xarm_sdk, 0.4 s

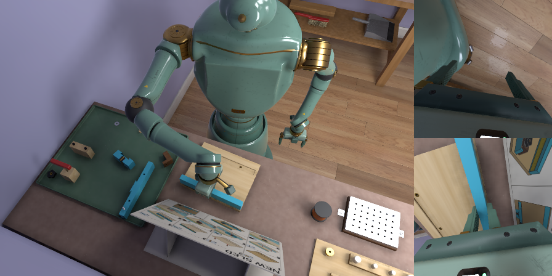R 545 -57 868, 0 0 -100, 96 -28 0, 19. L 21 302 416, 0 0 -100, 0 100 0, 110. Base. Camera 946 33 1871, -52 -12 -85, -17 99 -3
right.set_servo_cartesian([545.4, -56.7, 867.8, -179.8, -0.2, 73.5])
right.set_gripper_position(148)
left.set_servo_cartesian([21.0, 302.1, 416.0, 180.0, -0.1, -180.0])
left.set_gripper_position(850)
base.move(0.0, 0.0, 0.0)

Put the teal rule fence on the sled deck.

right.set_servo_cartesian([545.2, -57.6, 865.2, -180.2, -0.2, 73.5])
right.set_gripper_position(248)
left.set_servo_cartesian([21.3, 302.0, 416.0, 180.0, -0.1, -180.0])
